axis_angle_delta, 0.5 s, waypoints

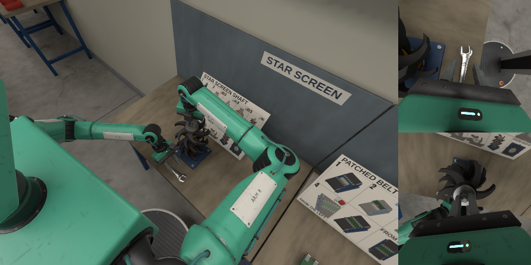R 545 47 264, -1 0 -100, 28 -96 0, 18. L 403 56 65, -7 -54 -84, -99 12 0, 42. Base. Camera 147 -255 956, 46 30 -83, 57 -82 2

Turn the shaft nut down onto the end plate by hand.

right position: 0.1 0.1 0.1; rotation: 0.00 -0.01 -1.00 62.3; gripper: 1.4
left position: 0.0 0.0 0.0; rotation: 0.96 0.28 0.03 0.1
base: 0.0 0.0 0.0
